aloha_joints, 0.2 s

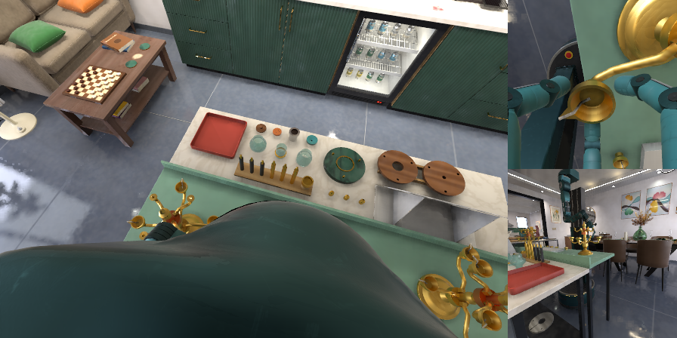R joints -81 -5 107 34 -81 120, 68 308 922, 2 0 -100, 78 -62 1, 52, tips 0 -34 152, 29 17 153, -30 17 153. Torso joints 844. Base. Camera 91 18 1719, 44 13 -89, 28 -96 0
[-1.422, -0.092, 1.866, 0.585, -1.410, 2.100, 0.35, 0.000, -0.034, 0.152, 0.029, 0.017, 0.153, -0.030, 0.017, 0.153, 0.844, 0.000, 0.000, 0.000]

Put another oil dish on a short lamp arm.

[-1.421, -0.092, 1.864, 0.586, -1.410, 2.098, 0.37, 0.000, -0.035, 0.152, 0.031, 0.018, 0.153, -0.031, 0.018, 0.152, 0.844, 0.000, 0.000, 0.000]
